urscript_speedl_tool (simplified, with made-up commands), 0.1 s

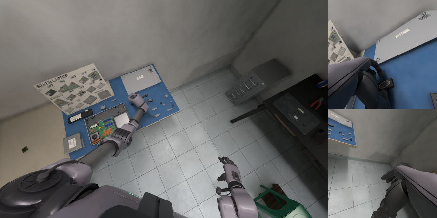R 335 733 -96, 0 100 0, 32 0 95, 96, tips 15 -12 123, 26 105 124, 5 106 125, -16 106 122, -40 102 103. L -248 896 430, -1 100 2, 69 2 -72, 18, tips 15 -24 108, 23 -69 110, 5 -44 74, -11 -40 66, -27 -37 60. Base. Head 19 69. Camera 1709, 0 93 36, 100 0 0

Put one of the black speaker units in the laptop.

right: speedl(in_tool([0.000, 0.000, 0.000, 0.00, 0.00, 0.00]), a=5)
right: rq_move(0)
right: set_thumb([0.000, 0.000, 0.000])
right: set_index([0.000, 0.000, 0.000])
right: set_middle([0.000, 0.000, 0.000])
right: set_ring([0.000, 0.000, 0.000])
right: set_little([0.000, 0.000, 0.000])
left: speedl(in_tool([0.000, 0.003, 0.014, 0.00, 0.00, 0.00]), a=5)
left: rq_move(206)
left: set_thumb([0.000, 0.000, 0.000])
left: set_index([0.000, 0.000, 0.000])
left: set_middle([0.000, 0.000, 0.000])
left: set_ring([0.000, 0.000, 0.000])
left: set_little([0.000, 0.000, 0.000])
set_base([0.000, 0.000, 0.00])
set_head([0.00, 0.00])
